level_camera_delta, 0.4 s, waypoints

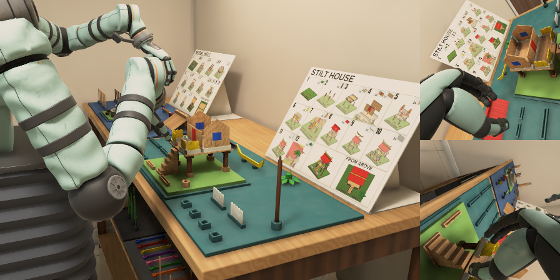R -113 262 945, 41 88 22, -42 -3 90, 42, tips 13 12 104, 18 67 105, 4 67 105. L -146 161 1152, 0 100 -1, -97 0 24, 30, tips 13 -18 105, 18 -61 105, 4 -61 106. Base. Camera 388, 0 28 96, 100 0 0

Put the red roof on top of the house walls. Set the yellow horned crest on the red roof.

R515460504501519510501t500500500i500499500m500500500 L500500500500500500501t500500500i500500500m500500500 B500500500
